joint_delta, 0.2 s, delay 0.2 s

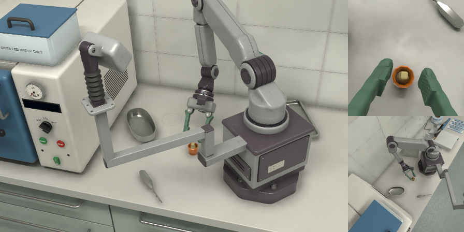R joints 0 63 130 66 37 -17, 203 120 63, -43 55 -72, 79 61 -1, 37. Camera -782 659 1038, 71 -34 -62, -47 -88 -5

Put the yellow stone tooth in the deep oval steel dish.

R486534494552492454500
